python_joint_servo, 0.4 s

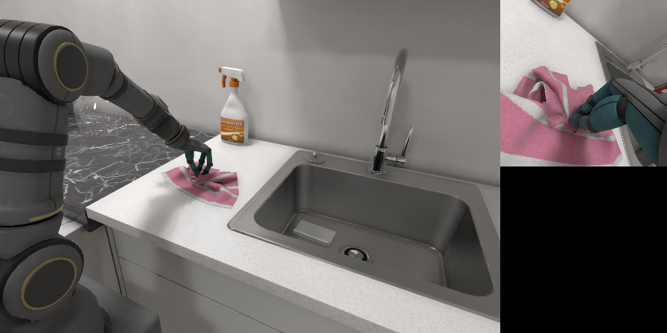R joints 2 13 20 110 -52 44 86, 512 54 945, 2 -1 -100, 82 -57 2, 0, tips 11 33 105, 17 36 103, 5 44 106. Torso joints 497. Camera -71 -386 1313, 81 40 -43, 45 -89 2
arm.servo_j([0.031, 0.227, 0.350, 1.916, -0.903, 0.773, 1.500])
arm.gripper.move(0.000)
arm.move_thumb(0.011, 0.033, 0.105)
arm.move_index(0.017, 0.036, 0.103)
arm.move_middle(0.005, 0.044, 0.106)
torso.move(0.497)

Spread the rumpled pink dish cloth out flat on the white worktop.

arm.servo_j([0.031, 0.227, 0.350, 1.918, -0.901, 0.773, 1.499])
arm.gripper.move(0.010)
arm.move_thumb(0.013, 0.024, 0.104)
arm.move_index(0.018, 0.054, 0.105)
arm.move_middle(0.003, 0.055, 0.105)
